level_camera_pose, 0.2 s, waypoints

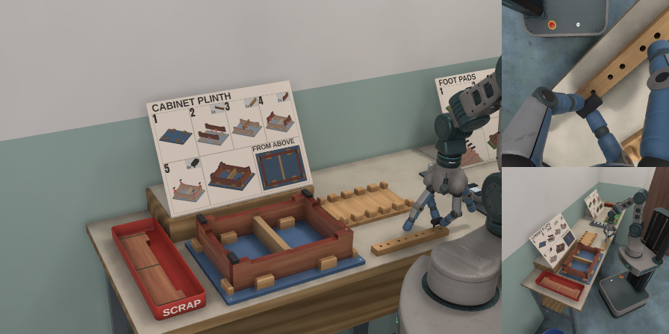R 490 846 1427, 0 100 1, -44 -1 90, 10, tips 0 -15 156, 107 0 151, 0 15 156, -107 0 151. Base. Camera 885, 0 44 90, 100 1 0
R622712607500600501456499590010t500500500i500500500m500500500r500500500 B500500500

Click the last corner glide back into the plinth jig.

R621704606500600501452499588000t500513494i497500501m500480489r502500501
